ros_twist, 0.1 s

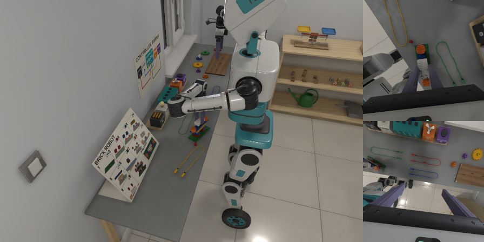R 270 -410 1095, 0 0 -100, 0 -100 0, 128. L 304 12 842, 0 0 -100, 92 -39 0, 31. Base. Camera 66 1166 1897, 22 -71 -67, -96 -27 -3

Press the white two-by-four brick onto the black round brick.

right_twist: {linear: {x: 0.000, y: 0.000, z: 0.000}, angular: {x: 0.00, y: 0.00, z: 0.00}}
right_gripper: {position: 0.128}
left_twist: {linear: {x: -0.001, y: 0.000, z: -0.021}, angular: {x: 0.00, y: 0.00, z: 0.00}}
left_gripper: {position: 0.000}
cmd_vel: {linear: {x: 0.000, y: 0.000}, angular: {z: 0.00}}
